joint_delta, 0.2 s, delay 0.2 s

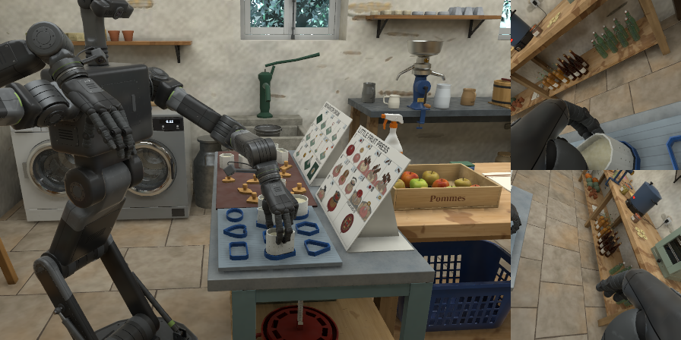R joints 138 84 -107 123 -93 84 -141, 371 -362 362, 0 0 -100, 100 0 0, 96, tips 15 -12 123, 21 106 124, 4 106 125, -13 107 122, -28 104 102. L joints 63 4 -63 59 45 -58 10, 608 -50 77, 3 3 -100, -80 61 -1, 41, tips 15 -17 124, 24 -73 125, 7 -74 126, -10 -43 56, -22 -42 51. Torso joints 379. Base. Camera 1005 -965 587, -42 85 -32, 89 45 0

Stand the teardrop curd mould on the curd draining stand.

L490497498489495515495485t503480496i499510498m500510497r500501500l501501500 B500500500
